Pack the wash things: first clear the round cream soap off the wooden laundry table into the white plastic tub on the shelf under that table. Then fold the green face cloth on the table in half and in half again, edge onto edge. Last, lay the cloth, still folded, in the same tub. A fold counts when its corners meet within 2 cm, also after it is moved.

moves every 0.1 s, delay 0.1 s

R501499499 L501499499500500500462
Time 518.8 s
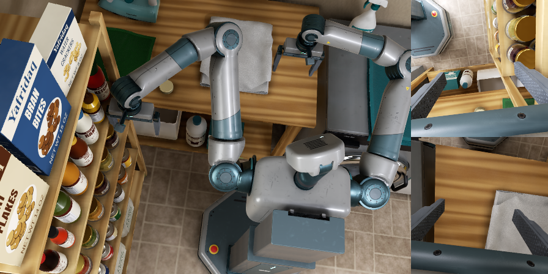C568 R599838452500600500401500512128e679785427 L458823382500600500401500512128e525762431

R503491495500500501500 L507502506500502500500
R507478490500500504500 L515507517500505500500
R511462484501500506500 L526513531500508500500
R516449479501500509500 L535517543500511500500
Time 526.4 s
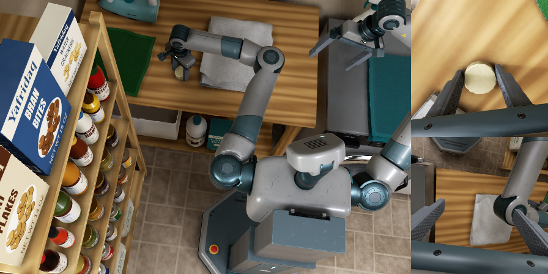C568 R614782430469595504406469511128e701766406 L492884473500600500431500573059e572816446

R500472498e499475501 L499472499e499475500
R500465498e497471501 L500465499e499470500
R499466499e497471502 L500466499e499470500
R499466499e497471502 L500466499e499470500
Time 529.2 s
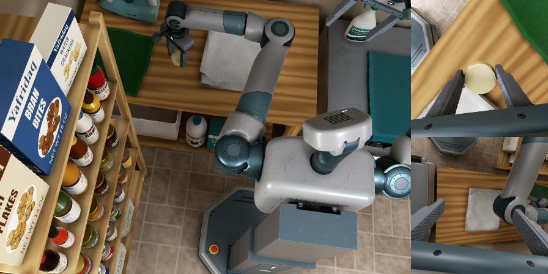C568 R614741429469595504406469511128e701724406 L488849465499600498430501572059e571778446

L476538438496497503500
L477539437495498503500
L478539437495498504500e484533503
L479539437495498504500
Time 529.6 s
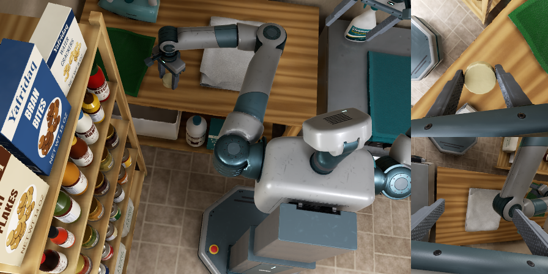C568 R613741429469595504406469511128e701724406 L480861446496600494428501570059e567787448

L480540437495498504500
L481541437496498505500
L483543438496499505500
L485544439496500506500
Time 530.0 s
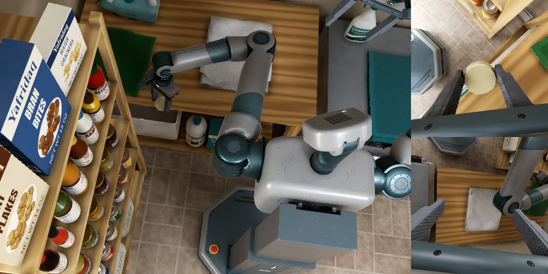C568 R613741429469595504406469511128e701724406 L472874427491599490427501568059e562798449

L487545439495501506500
L490546440495502507500
L493547441496503507500
L496549442496505508500
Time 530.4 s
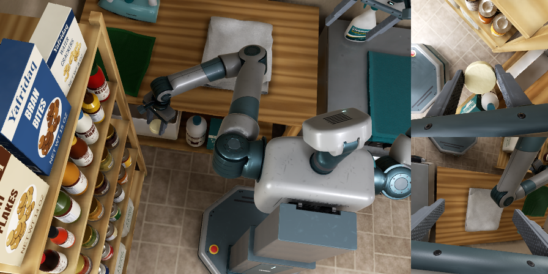C568 R613741429469595504406469511128e701724406 L467889408484598485428499569059e557815446

L498550443496507508500
L497551445496510507500e512564464
L494552446496513506500e510565458
L490552447496516505500e507566452
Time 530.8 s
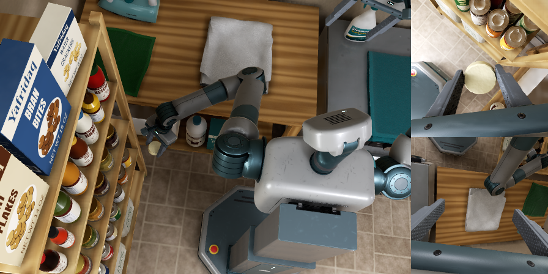C568 R613741429469595504406469511128e701724406 L466906391475595483434496575059e559836437

L487552448496519504500e506567445
L484550450496522503500e503565440
L482547453496523502500e501559438
L483540460496522502500e500549443
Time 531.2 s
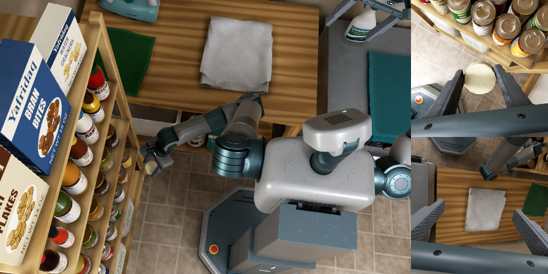C568 R613741429469595504406469511128e701724406 L461922375468593485451497587059e560857420

L485531468497519501500
L490520480498513501500
hold
L498503496
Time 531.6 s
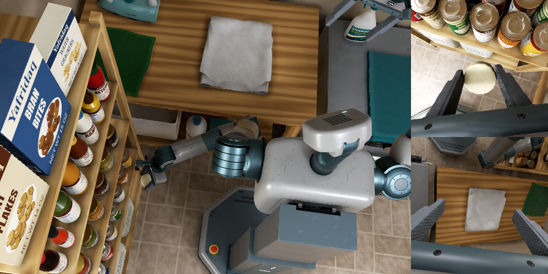C568 R613741429469595504406469511128e701724406 L456932366464592488469500595059e559871404

hold
hold
hold
hold
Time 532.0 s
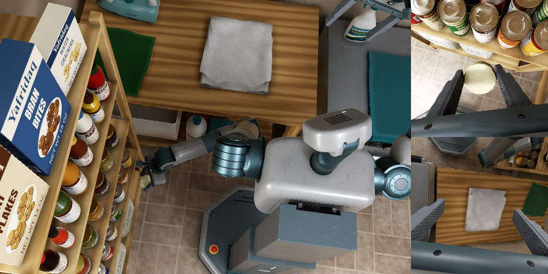C568 R613741430469595504406469511128e701724406 L455933365463592489470500595059e559872402

hold
hold
L500500500
hold
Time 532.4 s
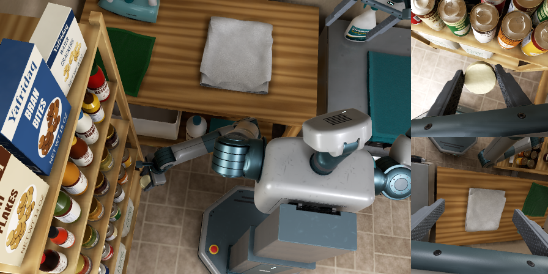C568 R613741429469595504406469511128e701724406 L455933365463592489470500595059e559872402

hold
hold
hold
R500501498 L500501500
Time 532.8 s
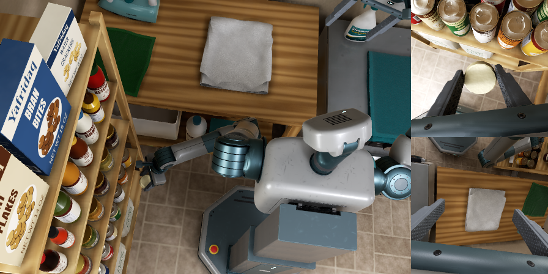C568 R613741429469595504406469511128e701724406 L455933365463592489470500595059e559872402

R500504498e500505501 L500504500e500503502
R500508498e499510501 L500508499e500508502
R500513499e499515501 L500512499e500513501
R500516499e499519501 L500516499e500518501
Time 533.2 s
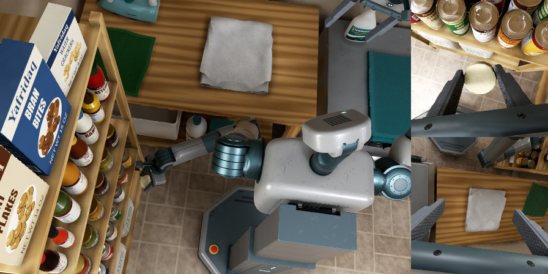C568 R613743429469595504406469511128e701725406 L455935365463592489470500595059e559873403

R500521499e499522501 L500520499e500521501
R500525499e500526501 L500525499e501525501
R500529498e500529501 L500529499e501527500
R500532498e501532502 L500533500e501529499
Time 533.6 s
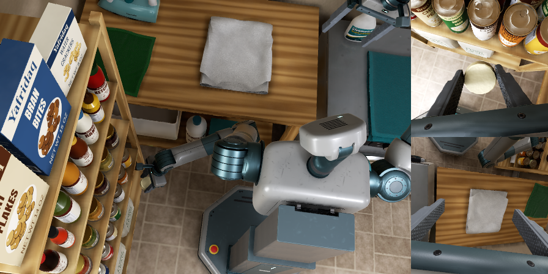C568 R613750429469595504406469511128e701732406 L455942365463592489470500595059e559880402

R500533498e501533502 L500534500e501529499
R500531499e500532502 L500531500e501529500
R500530499e500531502 L500529499e501529501
R500528499e499530501 L500528499e501528501
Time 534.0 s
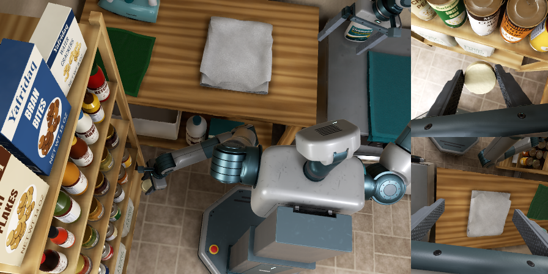C568 R613760429469595504406469511128e702742406 L455952366463592489470500595059e559889402

R500528498e500530501 L500528499e500528501
R500528498e500530501 L500528499e500528501
R500529498e500530501 L500528500e501528501
R500528499e499530501 L500527500e500528501
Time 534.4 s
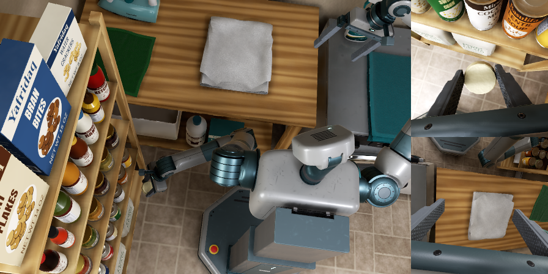C568 R613770429469595504406469511128e702751406 L455961365463592489470500595059e559898402

R500528499e499530501 L500528500e501528501
R500527499e499529501 L500528499e500528501
R500527499e499529501 L500527499e500528501
R500528499e499529501 L500528499e500528501
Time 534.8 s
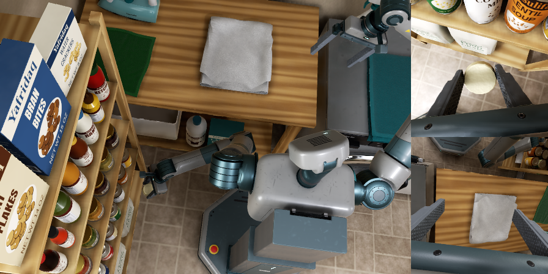C568 R613779429469595504406469511128e702760406 L455971365463592489470500595059e559907402

R500528499e499530501 L500527499e500528501
R500529498e500530501 L500529500e501528500
R500526498e499529501 L500527500e501528501
R500528498e500529501 L500528500e501528500
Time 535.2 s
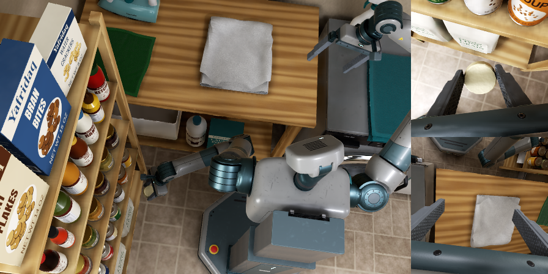C568 R613788429469595504406469511128e702769406 L455980365463592489470500595059e559916402

R500527499e499529501 L500527499e500528501
R500527499e499529501 L500527499e500528501
R500528499e500530501 L500529499e500528501
R500528499e500530501 L500528500e500528501
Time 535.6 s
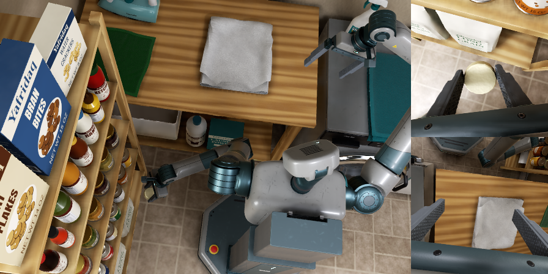C568 R613797429469595504406469511128e702778406 L455989365463592489470500595059e559925402

R500527499e499529501 L500527500e500528501
R500528499e500530501 L500527500e501528501
R500529499e500530501 L500528500e501528500
R500528498e500529501 L500528499e501528500
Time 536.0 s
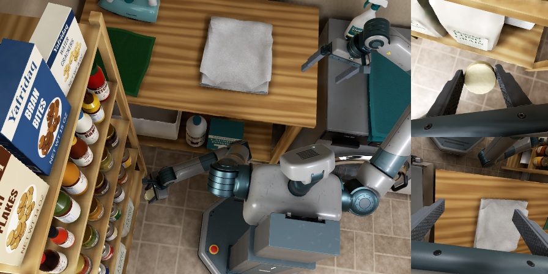C568 R613806429469595504406469511128e702787406 L455998365463592489470500595059e559934402

R500528499e500529501 L500528499e501528500
R500527499e500529501 L500528499e500528501
R500527499e499529501 L501528500e500528501
R500527499e499529501 L500527500e500528501
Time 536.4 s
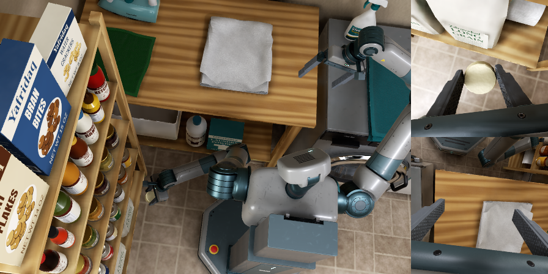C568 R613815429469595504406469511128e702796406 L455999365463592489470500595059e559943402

R500527498e499529501 L500527500e500528501
R500528498e500529501 L500527500e500528501
R500527498e500529501 L500527499e500528501
R500527499e500529501 L500528499e500528501
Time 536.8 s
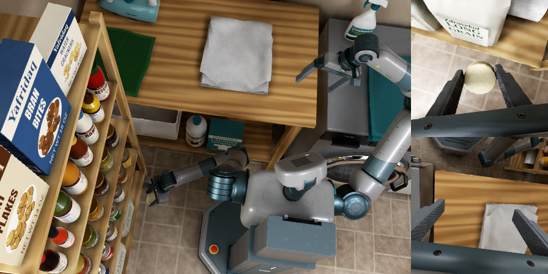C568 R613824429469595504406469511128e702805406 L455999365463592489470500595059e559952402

R500528499e500529501 L500528499e500528500
R500527499e499529501 L500528500e500528500
R500527499e499529501 L500526500e500528501
R500524499e498528500 L500524500e500528502
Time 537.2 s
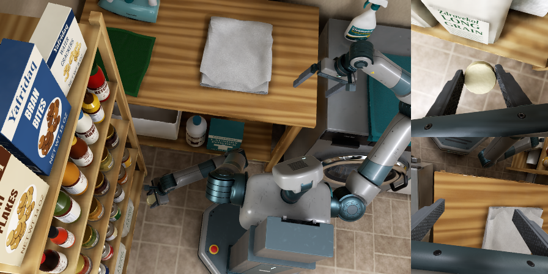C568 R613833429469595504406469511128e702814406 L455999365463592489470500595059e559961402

R500521499e497525500 L500521500e499526503
R500516499e498520500 L500517500e499521502
R500512499e499515500 L500512500e500515501
R500507499e500509501 L500508500e500509500
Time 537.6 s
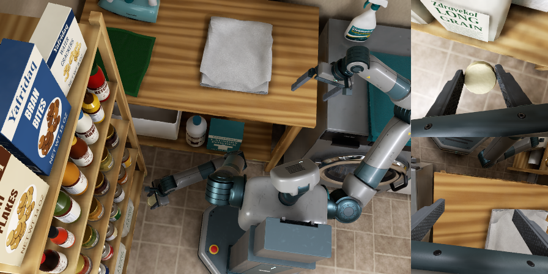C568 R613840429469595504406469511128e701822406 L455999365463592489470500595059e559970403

Le500504500
L501502499
hold
hold
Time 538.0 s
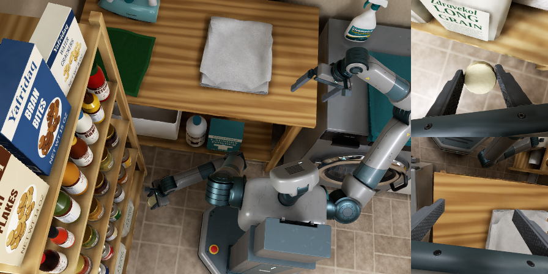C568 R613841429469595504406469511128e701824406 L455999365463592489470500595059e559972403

hold
L501490512502504499500
L502480525504507499500
L503468541506512499500
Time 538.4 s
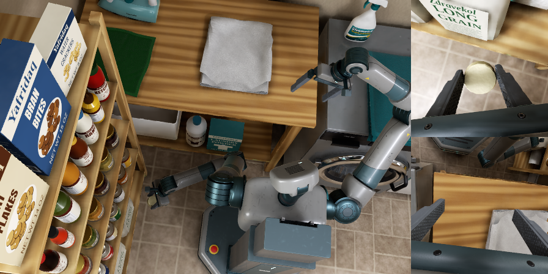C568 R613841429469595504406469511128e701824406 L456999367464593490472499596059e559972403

L504461550507514499500
L505457557508516499500e503484521
R500500498 L505455560508517499500e501482523
L504455561509517500500e501481523
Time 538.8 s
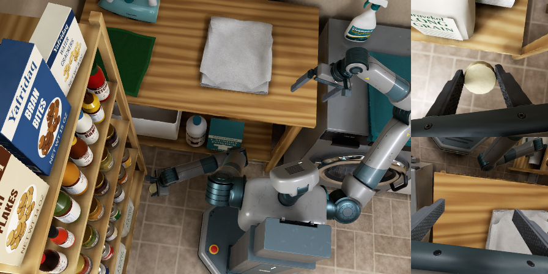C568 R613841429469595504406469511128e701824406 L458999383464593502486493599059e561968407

L504454562509517501500e500481522
L503455563509517501500e500481522
L503456563509516502500e500480522
L502456564509516503500e500479522
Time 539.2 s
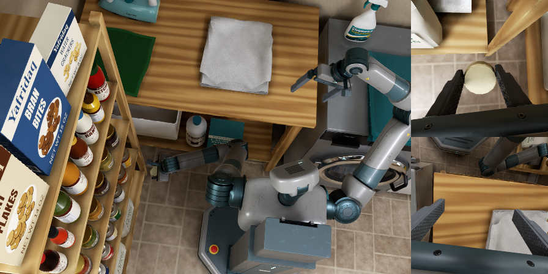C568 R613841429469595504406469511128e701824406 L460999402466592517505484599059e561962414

L502457564510515503500e501479522
R500499499 L501458565510515504500e501478521
L500460566510515504500
L499462567509514504500
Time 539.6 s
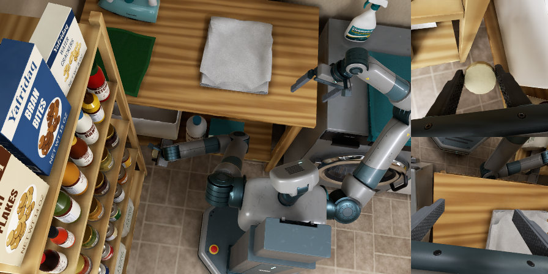C568 R613841429469595504406469511128e701824406 L461992423467589532522474594059e562956421

L497464568509513505500
L495468569509512505500
L492473570509511505500
L489481571509509504500
